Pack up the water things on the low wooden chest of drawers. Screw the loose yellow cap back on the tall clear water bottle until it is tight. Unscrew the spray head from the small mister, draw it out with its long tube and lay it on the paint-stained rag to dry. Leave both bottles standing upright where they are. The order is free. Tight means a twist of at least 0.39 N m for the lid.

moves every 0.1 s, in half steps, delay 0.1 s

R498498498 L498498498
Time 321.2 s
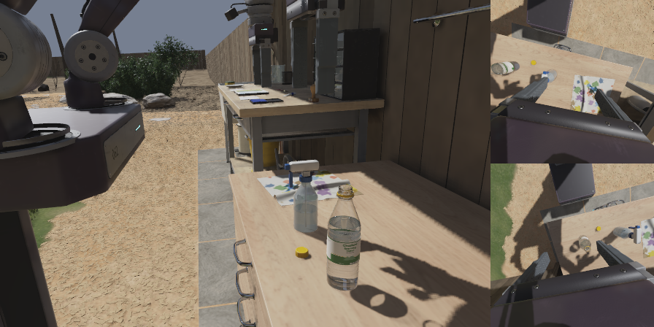C517 R523512382500600500487500599110e464433362 L510516488500600500487500599110e453436461

R498504498 L498504498
R498518498e502518500 L498516498e502518500
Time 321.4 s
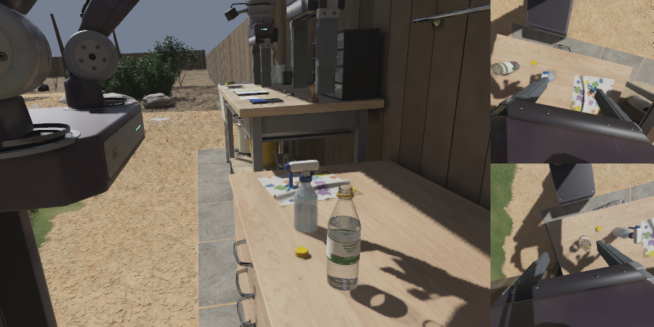C517 R523512382500600500487500599110e464433362 L510517488500600500487500599110e453436461

R498534498e500536500 L498534498e500536500
R498546498e500546500 L500546498e500546500
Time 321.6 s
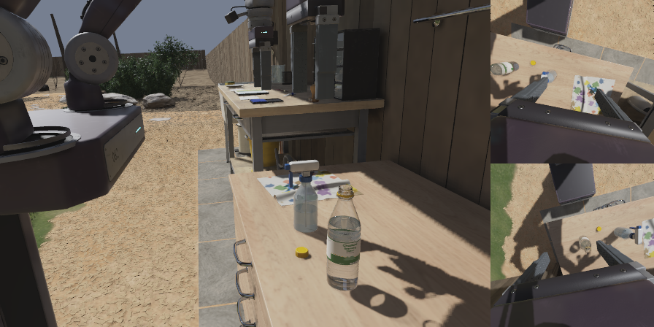C517 R523516382500600500487500599110e464437362 L509521488500600500487500599110e453439461

R500550500e502546500 L500550498e502546500
R500546500e502544500 L498544498e502544500
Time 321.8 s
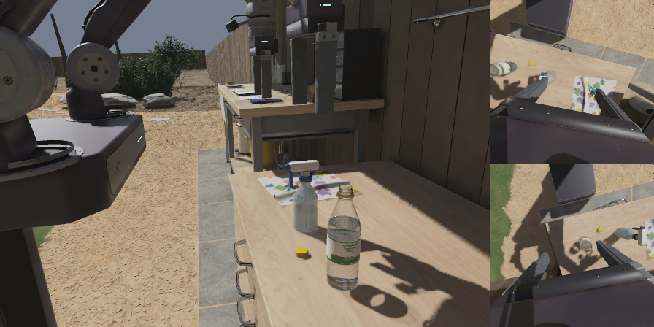C517 R523521382500600500487500599110e464442362 L510526488500600500487500599110e454444461

R498540498e500542500 L498540500e500542500
R496538498e500540500 L498538500e500542500
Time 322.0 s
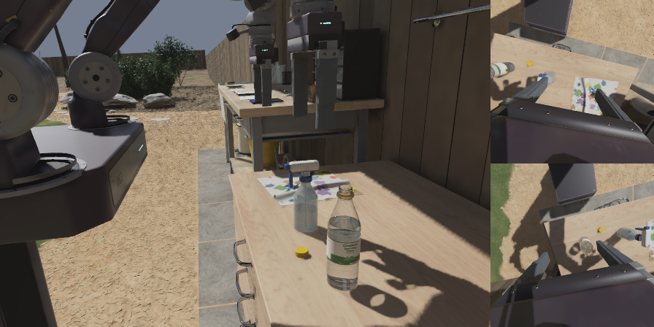C517 R524526382500600500487500599110e464446362 L510531488500600500487500599110e454449461

R498532498e498540500 L498530498e500540500
R498516498e500530500 L498514498e498528498
